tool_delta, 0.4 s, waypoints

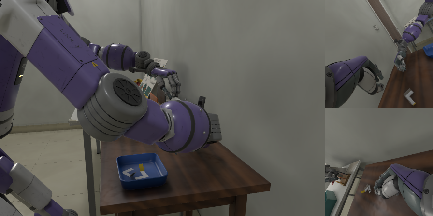R 75 280 809, -62 26 74, 76 42 49, 0, tips 16 44 123, 23 51 125, 7 50 125, -10 43 56. L 38 178 982, 33 90 -30, -67 45 60, 11, tips 15 -34 124, 24 -60 125, 7 -60 125, -10 -41 66. Base. Camera 331, 0 23 97, 100 0 0

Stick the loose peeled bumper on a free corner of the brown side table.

R493503502493492486501t501513495i498494498m499494497r500499501 L500500500500500500501t500500500i500500500m500501500r500500500 B501500500
